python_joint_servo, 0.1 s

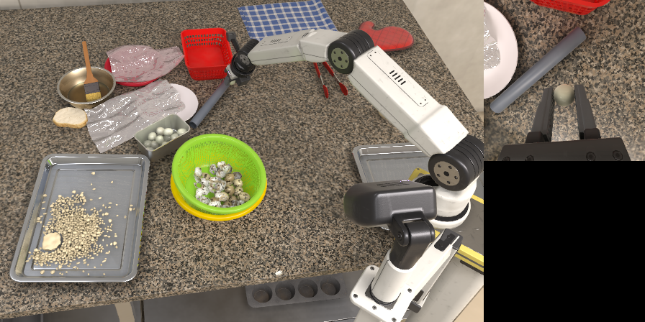R joints 12 68 58 -14 26 -156, 779 -165 110, 44 -21 -87, -42 -91 0, 22. Camera 105 828 1134, 35 -55 -76, -82 -57 5
arm.servo_j([0.212, 1.184, 1.016, -0.252, 0.453, -2.723])
arm.gripper.move(0.022)

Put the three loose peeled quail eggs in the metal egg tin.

arm.servo_j([0.123, 1.180, 1.025, -0.262, 0.409, -2.734])
arm.gripper.move(0.020)
